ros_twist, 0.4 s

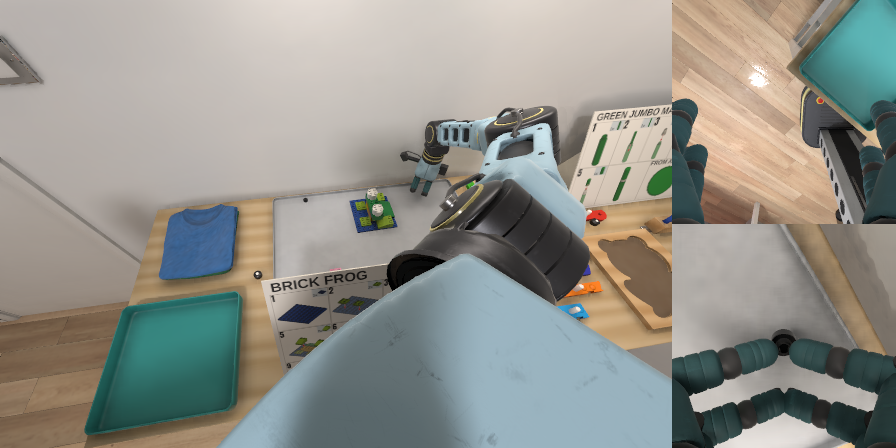R 289 -686 29, 0 0 -100, 27 -96 0, 6, tips 19 -11 108, 19 11 108, -19 6 108, -19 -6 108. L 456 340 370, 0 0 -100, 0 -100 0, 112, tips 19 66 131, 19 -66 131, -19 -66 131, -19 66 131. Base. Head -48 55. Camera 101 -55 676, 38 -43 -82, -74 -67 0

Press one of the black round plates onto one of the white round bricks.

right_twist: {linear: {x: 0.042, y: 0.082, z: 0.088}, angular: {x: 0.00, y: -0.01, z: 0.41}}
right_gripper: {position: 0.000}
right_thumb: {thumb_x: 0.000, thumb_y: 0.000, thumb_z: 0.000}
right_index: {index_x: 0.000, index_y: 0.000, index_z: 0.000}
right_middle: {middle_x: 0.000, middle_y: 0.000, middle_z: 0.000}
right_ring: {ring_x: 0.000, ring_y: 0.000, ring_z: 0.000}
left_twist: {linear: {x: 0.000, y: 0.000, z: 0.000}, angular: {x: 0.00, y: 0.00, z: 0.00}}
left_gripper: {position: 0.112}
left_thumb: {thumb_x: 0.000, thumb_y: 0.000, thumb_z: 0.000}
left_index: {index_x: 0.000, index_y: 0.000, index_z: 0.000}
left_middle: {middle_x: 0.000, middle_y: 0.000, middle_z: 0.000}
left_ring: {ring_x: 0.000, ring_y: 0.000, ring_z: 0.000}
cmd_vel: {linear: {x: 0.000, y: 0.000}, angular: {z: 0.000}}
head: {pan: 0.00, tilt: 0.00}
